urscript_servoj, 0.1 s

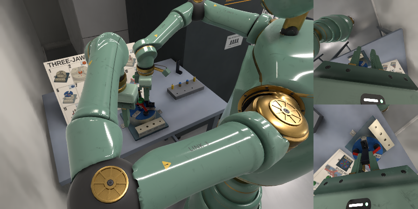R joints 107 9 -113 88 -101 83 -155, 466 -12 146, 0 0 -100, -42 91 0, 19. L joints 109 59 -90 118 144 -121 28, 400 263 277, -1 0 -100, 96 28 -1, 28. Torso joints 368. Base. Camera 136 562 685, 33 -67 -67, -90 -44 0
servoj([1.8626, 0.1643, -1.9681, 1.5335, -1.7677, 1.4470, -2.7027]) # right
rq_move(210) # right
servoj([1.9104, 1.0328, -1.5642, 2.0645, 2.5163, -2.1096, 0.4819]) # left
rq_move(189) # left
set_torso([0.368])
set_base([0.000, 0.000, 0.0000])

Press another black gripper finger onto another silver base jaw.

servoj([1.8543, 0.1617, -1.9711, 1.5284, -1.7713, 1.4412, -2.6941]) # right
rq_move(254) # right
set_base([0.000, 0.000, 0.0002])
